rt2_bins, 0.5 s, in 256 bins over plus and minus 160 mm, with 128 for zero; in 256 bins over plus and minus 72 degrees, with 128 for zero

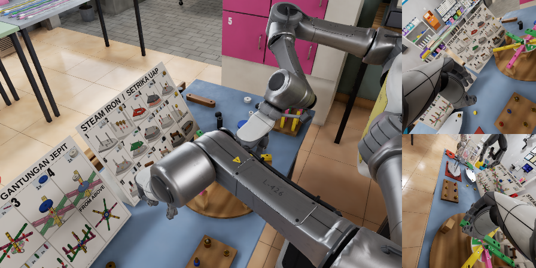R 393 253 159, 0 4 -100, 46 89 4, 10, tips 16 35 134, 25 61 135, 7 61 135, -11 47 60. L 483 533 244, 0 0 -100, -92 40 0, 32, tips 15 -27 134, 25 -75 135, 7 -75 135, -11 -44 71. Base. Camera 205 849 804, 38 -65 -66, -87 -48 -2

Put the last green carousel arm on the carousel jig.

0 117 146 106 128 128 128 255 127 128 127 128 128 128 128 128 128 128 128 128 128 128 128 128 128 128 176 128 128 128 128 128 128 128 128 128 128 128 128 128 128 128
